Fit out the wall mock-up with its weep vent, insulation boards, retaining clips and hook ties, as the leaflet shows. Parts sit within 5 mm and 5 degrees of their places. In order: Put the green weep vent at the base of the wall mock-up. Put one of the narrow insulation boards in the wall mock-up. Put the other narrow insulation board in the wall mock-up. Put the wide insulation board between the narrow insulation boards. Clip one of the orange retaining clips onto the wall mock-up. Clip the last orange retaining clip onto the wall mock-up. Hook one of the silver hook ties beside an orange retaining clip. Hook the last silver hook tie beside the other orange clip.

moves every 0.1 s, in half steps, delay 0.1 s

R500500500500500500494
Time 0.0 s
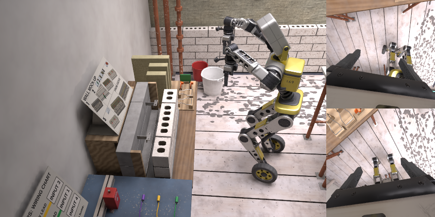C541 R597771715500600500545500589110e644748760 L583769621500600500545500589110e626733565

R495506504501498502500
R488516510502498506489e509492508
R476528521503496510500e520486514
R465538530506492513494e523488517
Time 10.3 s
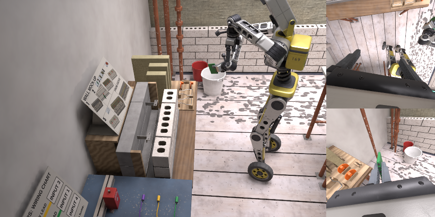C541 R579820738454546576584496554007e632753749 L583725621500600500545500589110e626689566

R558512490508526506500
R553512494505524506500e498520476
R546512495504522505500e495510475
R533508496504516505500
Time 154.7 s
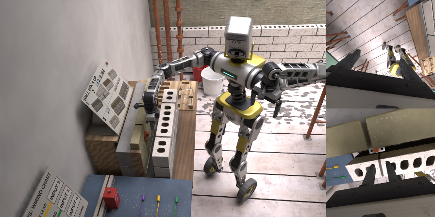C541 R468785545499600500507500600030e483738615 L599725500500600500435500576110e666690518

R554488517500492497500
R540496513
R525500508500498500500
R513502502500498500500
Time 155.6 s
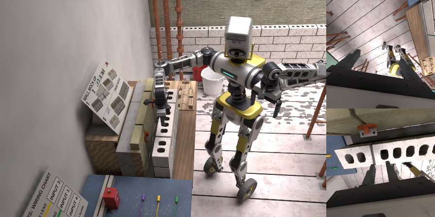C541 R479783548500600500502500600030e481739619 L599725500500600500435500576110e666690518

B500500472
R497500503 B500500455
L496500501 B500500445
R500500503 B500500443
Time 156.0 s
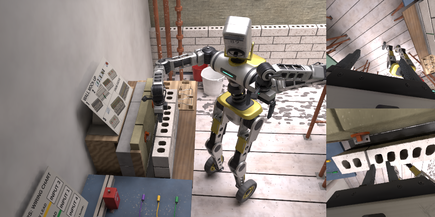C541 R474783557500600500510500600030e482739628 L591725500500600500441500581110e659690513

B500500448
B500500461
B500500479
R500500497 L502500499
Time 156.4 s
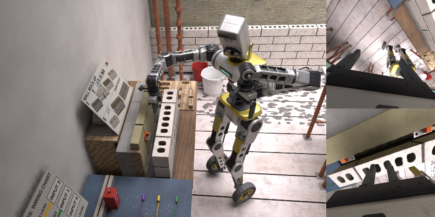C541 R468783577500600500525500597030e487739646 L573725503500600500454500589110e643689505

L504500499
R500500497
L500500500
hold
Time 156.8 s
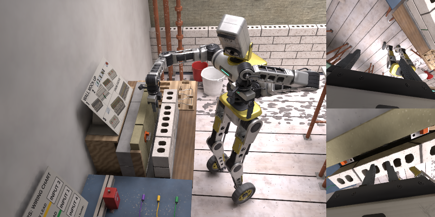C541 R468783578500600500526500597030e487739647 L573725503500600500455500589110e642690504

hold
hold
R507500515
R516500531500498500500
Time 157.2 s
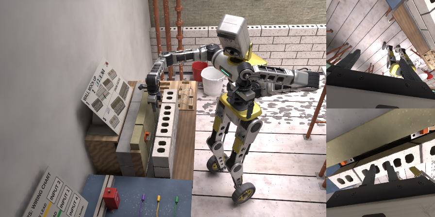C541 R468783578500600500526500597030e487739647 L573725503500600500455500589110e642690504

R523502551
R529502568500496500500
R533504582500494500500
R537506592
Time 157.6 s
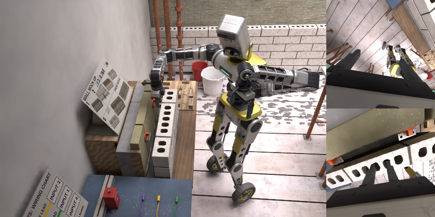C541 R473783591500600500524500597030e487740659 L573725503500600500455500589110e642690504

R535506596502496499500
R532504596502494499505
R528506597502494499500
R525506600502496499509
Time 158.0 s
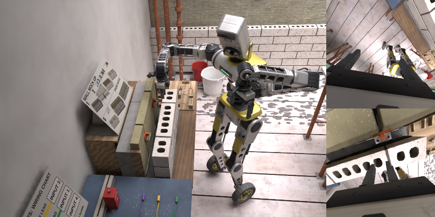C541 R480784612500600500520500598035e492741680 L573725503500600500455500589110e642690504

R520506601500496500500
R517506601500496500506
R517506601
R516506599500498497507
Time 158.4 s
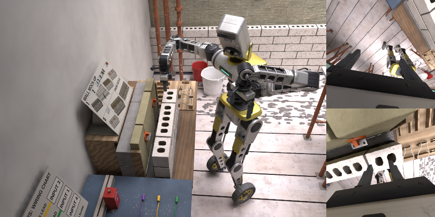C541 R484785634499600499517501599045e504740701 L573725503500600500455500589110e642690504

R517506601502496499500
R519508602502496499507
R519508599502496499500
R519514597500496500507
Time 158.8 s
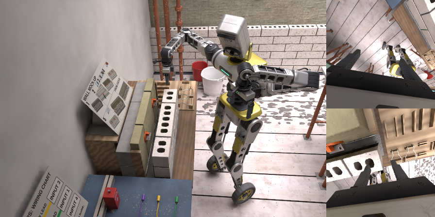C541 R489787659500600500514500599059e528734720 L573725503500600500455500589110e642690504

R529530583e592480534
R540548568502498499507
R552562545
R560570528500500500507
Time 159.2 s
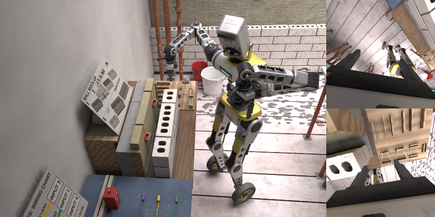C541 R497797675500600500512500599073e546729726 L573725503500600500455500589110e642690504

R558576516
R553580510500500500507e518492503
R551582504
R547584497500500500507
